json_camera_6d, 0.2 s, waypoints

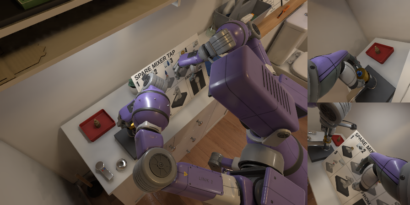R 136 -111 819, 1 58 82, -95 -25 20, 38, tips 15 20 125, 24 73 125, 6 73 126, -10 41 66. L -97 81 790, -1 59 81, 90 -35 26, 35, tips 15 -23 124, 24 -73 125, 6 -73 125, -11 -43 56. Camera 825, -2 -57 -82
{"right": {"position": [0.136, -0.111, 0.819], "rotation": [-0.321, 0.777, -0.541, -0.947, -0.255, 0.196], "gripper": 0.038, "thumb": [0.015, 0.020, 0.125], "index": [0.024, 0.073, 0.125], "middle": [0.006, 0.073, 0.126], "ring": [-0.010, 0.041, 0.066]}, "left": {"position": [-0.097, 0.081, 0.790], "rotation": [-0.434, -0.732, 0.525, 0.901, -0.348, 0.260], "gripper": 0.035, "thumb": [0.015, -0.023, 0.124], "index": [0.024, -0.073, 0.125], "middle": [0.006, -0.073, 0.125], "ring": [-0.011, -0.043, 0.056]}}

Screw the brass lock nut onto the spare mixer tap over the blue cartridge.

{"right": {"position": [0.135, -0.110, 0.819], "rotation": [-0.336, 0.774, -0.537, -0.942, -0.267, 0.205], "gripper": 0.039, "thumb": [0.015, 0.020, 0.124], "index": [0.024, 0.073, 0.125], "middle": [0.007, 0.074, 0.125], "ring": [-0.010, 0.041, 0.065]}, "left": {"position": [-0.096, 0.080, 0.789], "rotation": [-0.435, -0.742, 0.510, 0.900, -0.344, 0.267], "gripper": 0.019, "thumb": [0.017, -0.041, 0.119], "index": [0.022, -0.062, 0.123], "middle": [0.006, -0.066, 0.123], "ring": [-0.011, -0.043, 0.056]}}
